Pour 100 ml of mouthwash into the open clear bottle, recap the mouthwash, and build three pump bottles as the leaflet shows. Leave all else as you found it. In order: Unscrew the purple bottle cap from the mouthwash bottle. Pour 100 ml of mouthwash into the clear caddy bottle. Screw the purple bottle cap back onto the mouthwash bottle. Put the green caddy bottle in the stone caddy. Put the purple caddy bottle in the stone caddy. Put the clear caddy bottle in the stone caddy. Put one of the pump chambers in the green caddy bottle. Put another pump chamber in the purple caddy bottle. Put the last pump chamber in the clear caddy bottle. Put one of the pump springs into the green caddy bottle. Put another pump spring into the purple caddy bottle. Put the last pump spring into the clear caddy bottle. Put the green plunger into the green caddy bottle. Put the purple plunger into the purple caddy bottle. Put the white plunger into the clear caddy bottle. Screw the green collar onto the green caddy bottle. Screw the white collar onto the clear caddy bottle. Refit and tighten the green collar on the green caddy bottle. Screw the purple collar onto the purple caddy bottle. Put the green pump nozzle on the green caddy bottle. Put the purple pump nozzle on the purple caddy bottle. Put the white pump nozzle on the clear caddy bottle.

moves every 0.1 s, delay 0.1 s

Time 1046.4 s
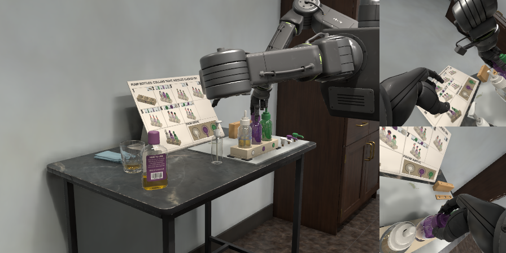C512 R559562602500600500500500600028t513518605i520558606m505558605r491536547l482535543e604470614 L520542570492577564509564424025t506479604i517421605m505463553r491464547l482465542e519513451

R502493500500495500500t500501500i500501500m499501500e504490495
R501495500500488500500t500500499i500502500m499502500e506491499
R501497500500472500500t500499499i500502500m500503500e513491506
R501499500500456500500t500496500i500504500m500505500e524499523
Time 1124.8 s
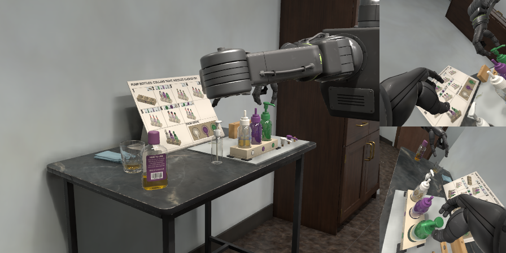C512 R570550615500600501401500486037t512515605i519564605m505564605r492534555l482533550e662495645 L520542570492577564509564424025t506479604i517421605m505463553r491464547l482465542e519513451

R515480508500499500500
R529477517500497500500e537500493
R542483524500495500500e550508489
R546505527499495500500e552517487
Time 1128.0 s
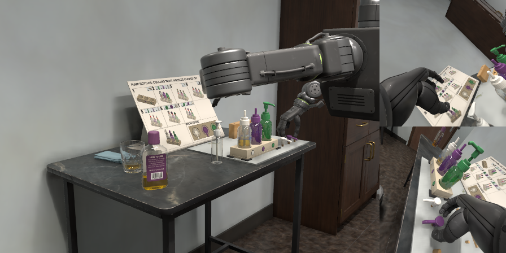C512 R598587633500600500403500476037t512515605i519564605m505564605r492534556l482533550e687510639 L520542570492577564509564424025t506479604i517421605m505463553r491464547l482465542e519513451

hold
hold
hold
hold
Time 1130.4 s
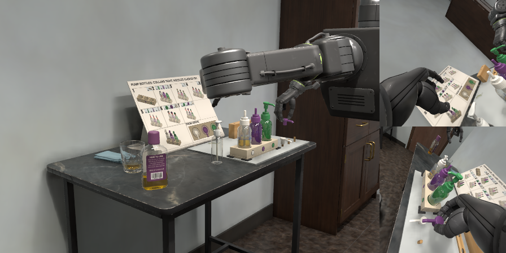C512 R590564627501600500403501476015t513526605i519554605m505553606r492534550l482533545e684506640 L520542570492577564509564424025t506479604i517421605m505463553r491464547l482465542e519513451

R472440477m500492496r500501498
R469443475
R464452471499500499500l500501499
R457466466
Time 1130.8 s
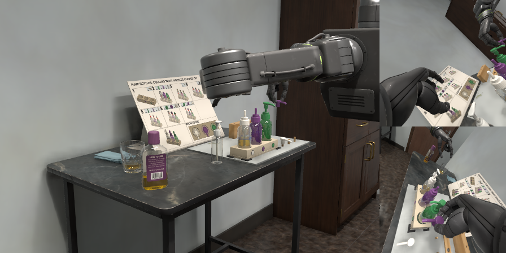C512 R580546619502600499403502476014t513527605i520554605m506553605r492535548l482534544e674497643 L520542570492577564509564424025t506479604i517421605m505463553r491464547l482465542e519513451

R452483462498500499500t500515495r500501499
R449498459
R454509463498500499500e437488501
R465515471
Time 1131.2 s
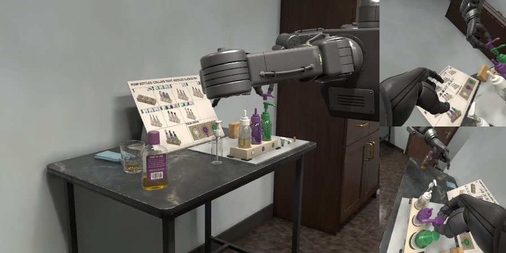C512 R565543607504600497403504476014t513527604i520554605m506553605r492535547l482535543e653491645 L520542570492577564509564424025t506479604i517421605m505463553r491464547l482465542e519513451

R478515481
R490511490
R497506496
hold
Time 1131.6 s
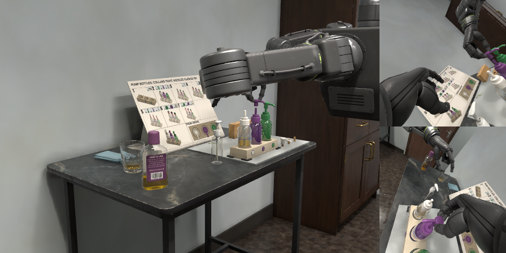C512 R559546602505600497403504476014t513527604i520554605m506553605r492535547l482535543e645490644 L520542570492577564509564424025t506479604i517421605m505463553r491464547l482465542e519513451

hold
hold
hold
hold
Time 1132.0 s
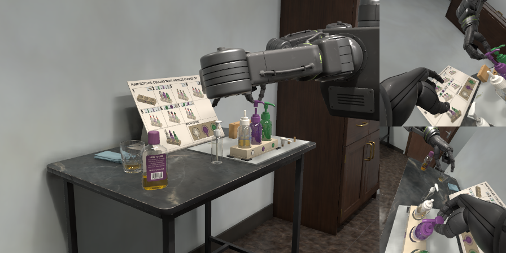C512 R559547602504600497403503476014t513527604i520554605m506553605r492535547l482535543e645491644 L520542570492577564509564424025t506479604i517421605m505463553r491464547l482465542e519513451

hold
R502500500
hold
hold
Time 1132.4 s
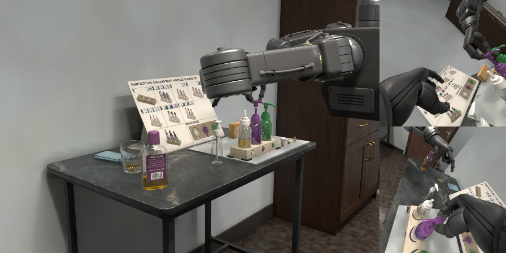C512 R559547602504600497403503476014t513527604i520554605m506553605r492535547l482535543e645491644 L520542570492577564509564424025t506479604i517421605m505463553r491464547l482465542e519513451

hold
R501499500
hold
hold
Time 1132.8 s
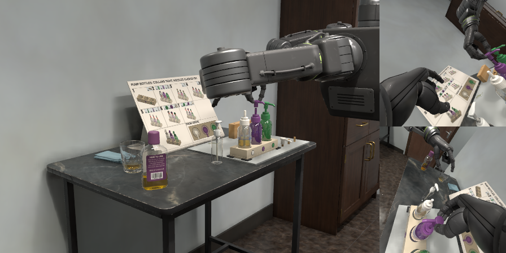C512 R559547602504600497403503476014t513527604i520554605m506553605r492535547l482535543e645491644 L520542570492577564509564424025t506479604i517421605m505463553r491464547l482465542e519513451

hold
hold
hold
R502500501499498504500
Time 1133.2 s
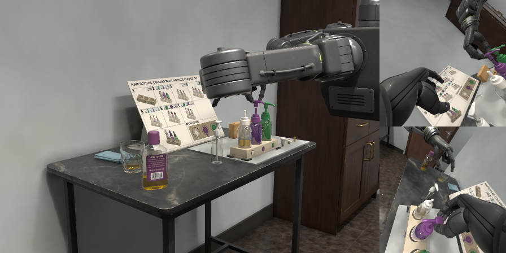C512 R559547602504600497403503476014t513527604i520554605m506553605r492535547l482535543e645491644 L520542570492577564509564424025t506479604i517421605m505463553r491464547l482465542e519513451

R504500503497496507500
R504501503497496507500
R503502502
R502504500
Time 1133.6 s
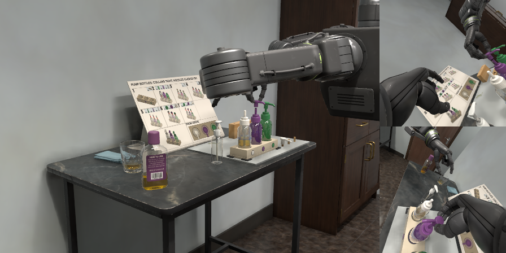C512 R559547603498600494404496472014t513527604i520554605m506553605r492535547l482535543e649493645 L520542570492577564509564424025t506479604i517421605m505463553r491464547l482465542e519513451

R501505499
R501505499
R501505500
R501504500
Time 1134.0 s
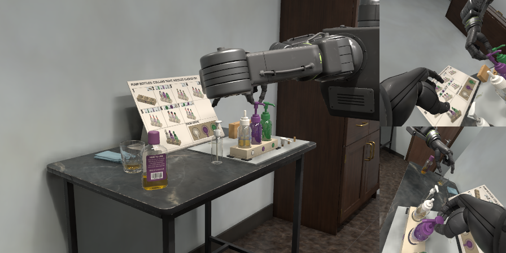C512 R559549602498600494404496472014t513527604i520554605m506553605r492535547l482535543e649494645 L520542570492577564509564424025t506479604i517421605m505463553r491464547l482465542e519513451

hold
hold
hold
hold
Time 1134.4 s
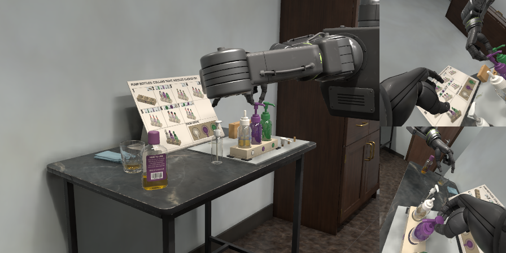C512 R559549603498600494404496472014t513527604i520554605m506553605r492535547l482535543e649495645 L520542570492577564509564424025t506479604i517421605m505463553r491464547l482465542e519513451

hold
Rt501514495i499492497m499493497r499501499
hold
hold
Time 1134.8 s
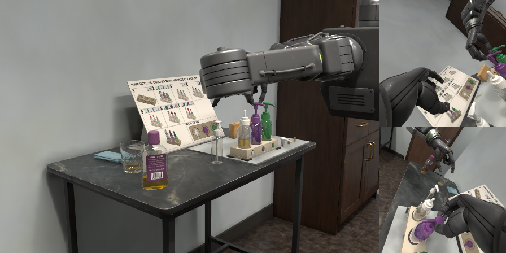C512 R559549603498600494404496472014t513526604i520554605m505552605r491536547l482535543e649495645 L520542570492577564509564424025t506479604i517421605m505463553r491464547l482465542e519513451

hold
hold
R501504500
R501507500
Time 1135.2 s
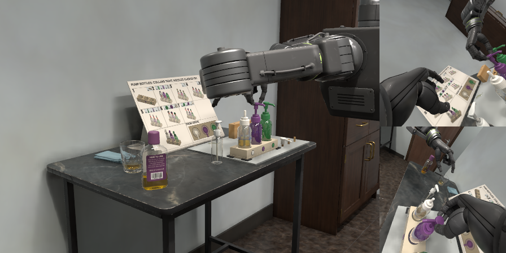C512 R559549603498600494404496472014t512526604i520553605m505552605r491536547l482535543e649495645 L520542570492577564509564424025t506479604i517421605m505463553r491464547l482465542e519513451

R501509500
R501510500
R501510500m500494499
R501510500
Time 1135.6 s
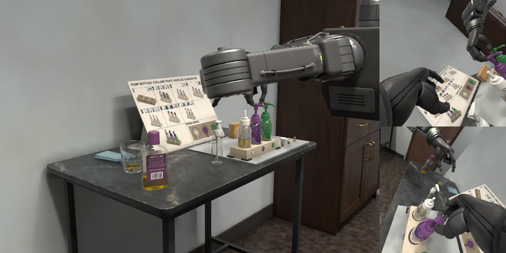C512 R559551602497600494404496472014t512526604i520553605m505552605r491536547l482535543e648496645 L520542570492577564509564424025t506479604i517421605m505463553r491464547l482465542e519513451

R501508500
hold
R502504500
R501501500
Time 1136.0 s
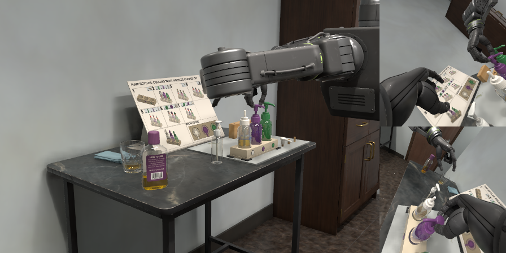C512 R559551602497600494404495472014t513526604i520554605m505552605r491536547l482535543e648496645 L520542570492577564509564424025t506479604i517421605m505463553r491464547l482465542e519513451

R501499500
R501498500
hold
hold
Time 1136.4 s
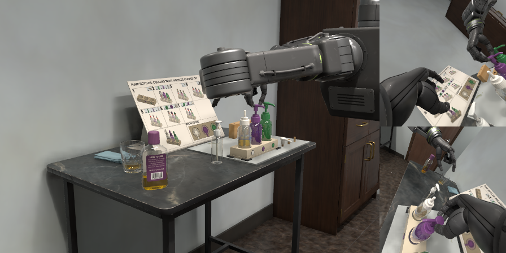C512 R559551603498600494404496472014t513526604i520554605m505552606r491536547l482535543e649496645 L520542570492577564509564424025t506479604i517421605m505463553r491464547l482465542e519513451

hold
Rt500510498i499495499m500495498
hold
hold
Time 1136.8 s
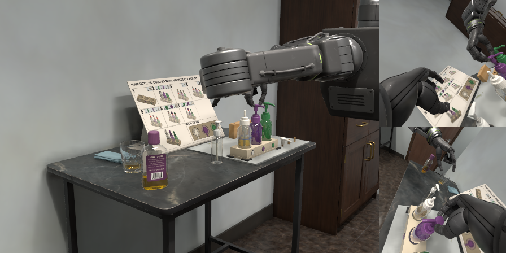C512 R559551603498600494404496472015t512526605i520554605m505552606r491536547l482535543e649495645 L520542570492577564509564424025t506479604i517421605m505463553r491464547l482465542e519513451

hold
hold
hold
hold
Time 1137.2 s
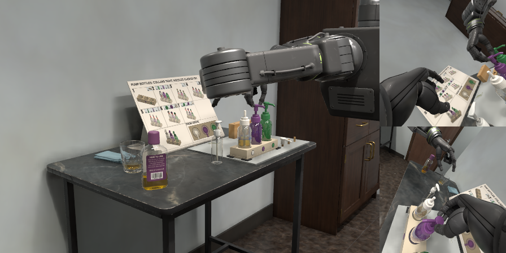C512 R559551603498600494404496472015t512526605i520554605m505552606r491536547l482535543e649495645 L520542570492577564509564424025t506479604i517421605m505463553r491464547l482465542e519513451

hold
hold
hold
hold
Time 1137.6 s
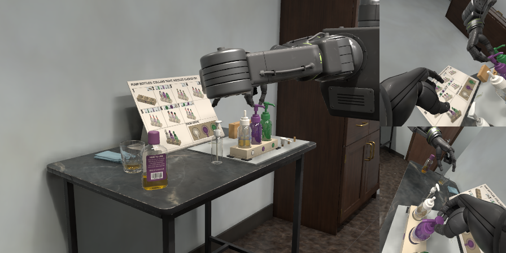C512 R559551603498600494404496472015t512526605i520554605m505552606r491536547l482535543e649495645 L520542570492577564509564424025t506479604i517421605m505463553r491464547l482465542e519513451

hold
hold
hold
hold
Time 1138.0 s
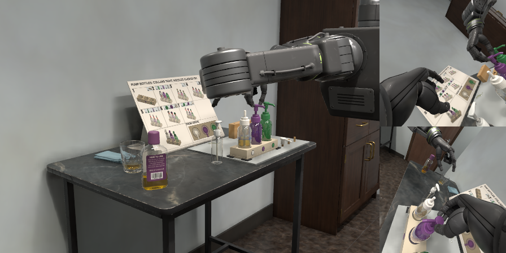C512 R559551603498600494404496472015t512526605i520554605m505552606r491536547l482535543e649495645 L520542570492577564509564424025t506479604i517421605m505463553r491464547l482465542e519513451

hold
hold
hold
hold
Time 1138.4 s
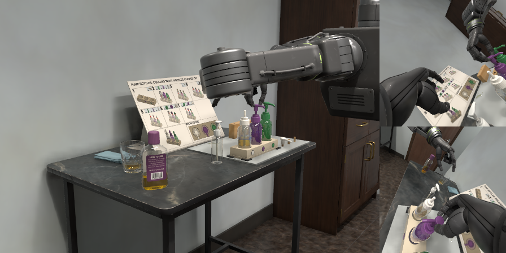C512 R559551603498600494404496472015t512526605i520554605m505552606r491536547l482535543e649495645 L520542570492577564509564424025t506479604i517421605m505463553r491464547l482465542e519513451

hold
hold
hold
hold
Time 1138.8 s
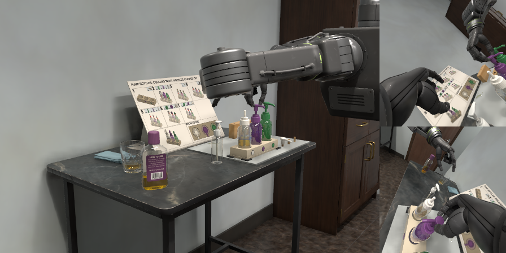C512 R559551603498600494404496472015t512526605i520554605m505552606r491536547l482535543e649495645 L520542570492577564509564424025t506479604i517421605m505463553r491464547l482465542e519513451

hold
hold
hold
hold
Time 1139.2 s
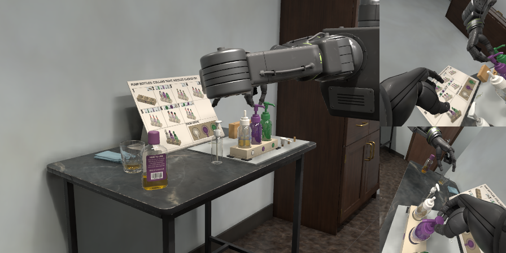C512 R559551603498600494404496472015t512526605i520554605m505552606r491536547l482535543e649495645 L520542570492577564509564424025t506479604i517421605m505463553r491464547l482465542e519513451

hold
hold
hold
hold
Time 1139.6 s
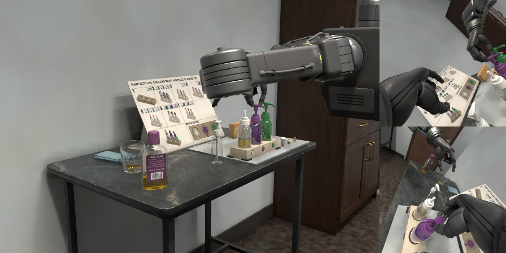C512 R559551603498600494404496472015t512526605i520554605m505552606r491536547l482535543e649495645 L520542570492577564509564424025t506479604i517421605m505463553r491464547l482465542e519513451

hold
hold
hold
hold
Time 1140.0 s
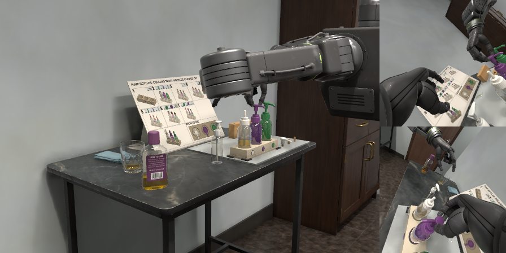C512 R559551603498600494404496472015t512526605i520554605m505552606r491536547l482535543e649495645 L520542570492577564509564424025t506479604i517421605m505463553r491464547l482465542e519513451

hold
hold
hold
hold
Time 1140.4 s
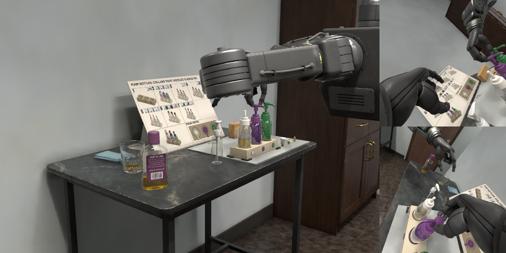C512 R559551603498600494404496472015t512526605i520554605m505552606r491536547l482535543e649495645 L520542570492577564509564424025t506479604i517421605m505463553r491464547l482465542e519513451

hold
hold
hold
hold
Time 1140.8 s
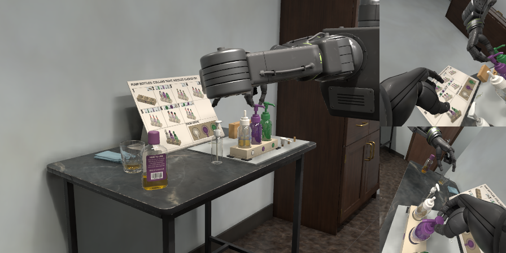C512 R559551603498600494404496472015t512526605i520554605m505552606r491536547l482535543e649495645 L520542570492577564509564424025t506479604i517421605m505463553r491464547l482465542e519513451

hold
hold
Rt500513496i499493498m500494497
Rt501514496m500493497
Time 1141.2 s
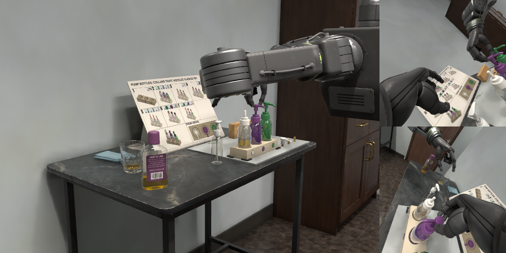C512 R559551603498600494404496472015t512526605i520554605m505552606r491536547l482535543e649495645 L520542570492577564509564424025t506479604i517421605m505463553r491464547l482465542e519513451

Rt501515495i499492498
hold
Rt501514495
Rt500507499i499496499m500497499
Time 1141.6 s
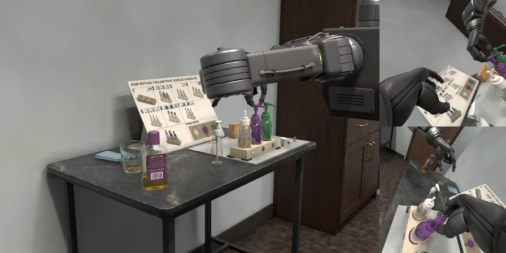C512 R559551603498600494404496472014t512526604i520554605m505552605r491536547l482535543e649495645 L520542570492577564509564424025t506479604i517421605m505463553r491464547l482465542e519513451

Rt500499500i500500499m500499500
Rt500499500i500501500m500501500
Rt500499500i500502500m500502500
Rt500498500i500503500m500503500
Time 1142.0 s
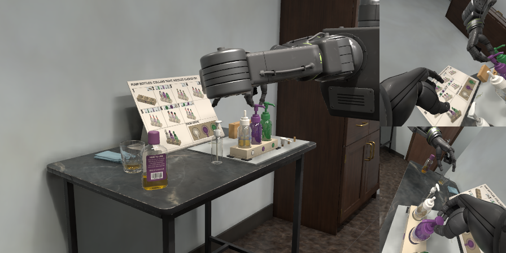C512 R559551603498600494404496472018t512524605i520555605m505554606r491536547l482535543e649495645 L520542570492577564509564424025t506479604i517421605m505463553r491464547l482465542e519513451

Rt500497500i500504500m500504500
Rt500491499i500509500m500509499r500500501l500499503
Rr500498505
Ri500504500m500506500r500499504l501498503
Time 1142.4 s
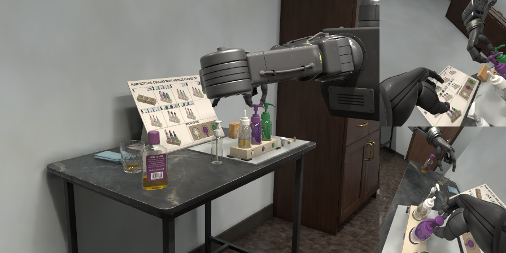C512 R559551603498600494404496472032t512517604i520563605m505562605r491535548l482534545e649496645 L520542570492577564509564424025t506479604i517421605m505463553r491464547l482465542e519513451

Rr500498506l501499504
hold
Rr500499504
Rl500500501
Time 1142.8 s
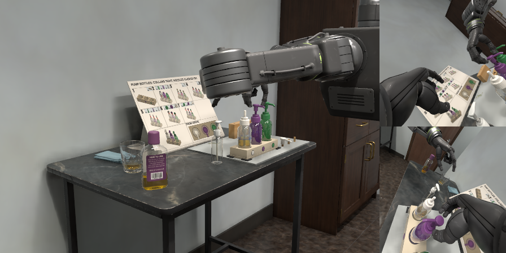C512 R559551603498600494404496472036t512515604i520564605m505564605r491533554l482533549e649496645 L520542570492577564509564424025t506479604i517421605m505463553r491464547l482465542e519513451

Rl500500501
R505493502
R511484506
R524479514501501499500
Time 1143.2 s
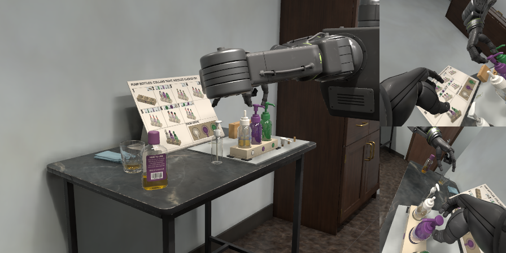C512 R560549603498600494404496472036t512515604i520564605m505564605r491533555l482533550e650495645 L520542570492577564509564424025t506479604i517421605m505463553r491464547l482465542e519513451

R539480524502502499500e546496497
R551486531503502498500
R557492536503502498500
R557504536503502498500
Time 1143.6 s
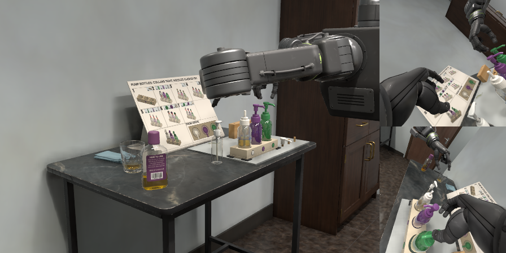C512 R574544612498600497403498474036t512515604i520564605m505564605r491533555l482533550e667495644 L520542570492577564509564424025t506479604i517421605m505463553r491464547l482465542e519513451

R555517534503502498500
R544534527
R530550518502501498500
R516562509
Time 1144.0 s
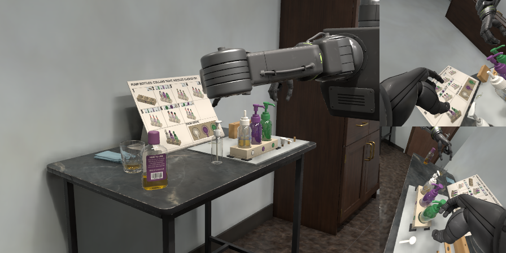C512 R588552622499600499403499476036t512515604i520564605m505564605r491533555l482533550e684503640 L520542570492577564509564424025t506479604i517421605m505463553r491464547l482465542e519513451

R508568503501500499500e496514501
R504568500e489512505
R503565499
R502556499
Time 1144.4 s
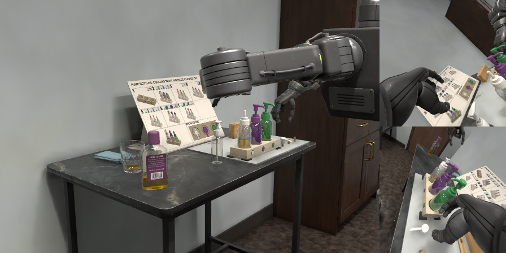C512 R590574623500600500403500476036t512515604i520564605m505564605r491533555l482533550e682507641 L520542570492577564509564424025t506479604i517421605m505463553r491464547l482465542e519513451

R502546499
R501531499
R501517499
hold
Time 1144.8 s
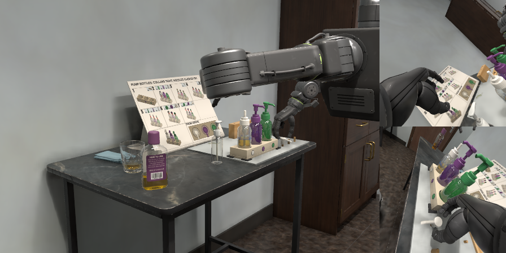C512 R590586623500600500403500476036t512515604i520564605m505564605r491533555l482533550e678510642 L520542570492577564509564424025t506479604i517421605m505463553r491464547l482465542e519513451

hold
hold
hold
hold
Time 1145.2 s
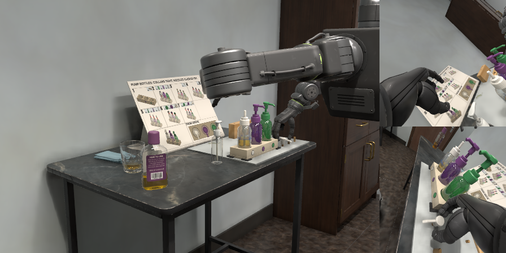C512 R590587623500600500403500476036t512515604i520564605m505564605r491533555l482533550e678511643 L520542570492577564509564424025t506479604i517421605m505463553r491464547l482465542e519513451

hold
R500499499
hold
hold
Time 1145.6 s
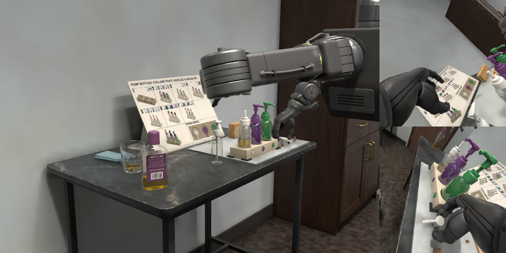C512 R590587623500600500403500476036t512515604i520564605m505564605r491533555l482533550e678511643 L520542570492577564509564424025t506479604i517421605m505463553r491464547l482465542e519513451

hold
hold
hold
hold
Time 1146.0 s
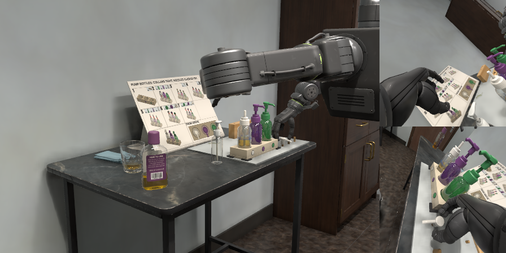C512 R590587623500600500403500476036t512515604i520564605m505564605r491533555l482533550e678511643 L520542570492577564509564424025t506479604i517421605m505463553r491464547l482465542e519513451

hold
hold
hold
hold
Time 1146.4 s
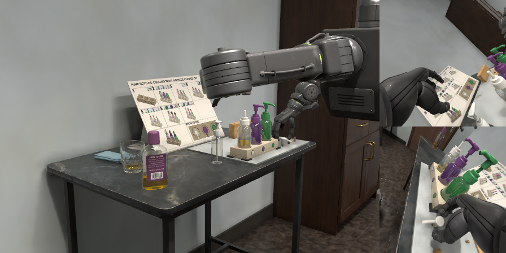C512 R590587623500600500403500476036t512515604i520564605m505564605r491533555l482533550e678511643 L520542570492577564509564424025t506479604i517421605m505463553r491464547l482465542e519513451

hold
hold
hold
hold
